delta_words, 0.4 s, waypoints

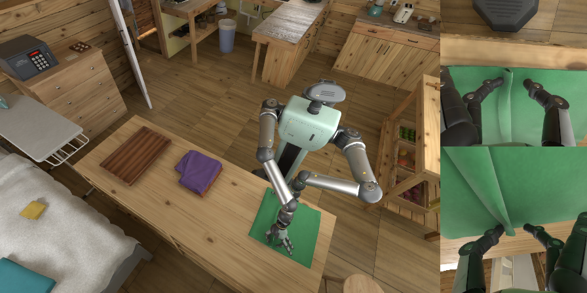R 336 1283 270, -14 91 -39, 87 -8 -48, 34, tips 0 -26 145, 23 103 129, 0 25 147, -23 103 129. L 475 1283 544, -2 100 1, 86 2 -52, 34, tips 0 26 145, 23 -103 129, 0 -25 147, -23 -103 129. Base. Camera 1312, 2 80 60, 100 -2 0

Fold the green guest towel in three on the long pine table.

R right 2 near 1 open 1t500499499i500499501m500499500r500499500 L right 2 near 1 tipaway 0 open 1t500500500i500501500m500500500r500500500 B500500500
